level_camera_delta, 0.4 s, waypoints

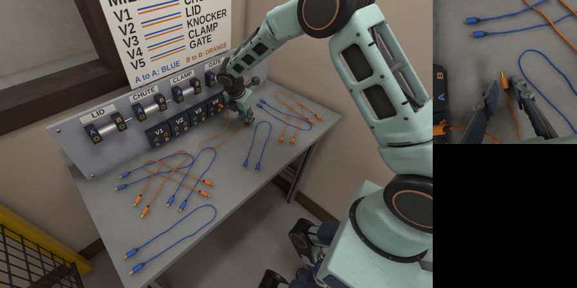R 109 592 707, 29 91 29, 72 0 -70, 30. Camera 1420, -3 72 69, 100 4 0

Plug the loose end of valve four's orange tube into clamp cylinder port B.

R500503500500499500470
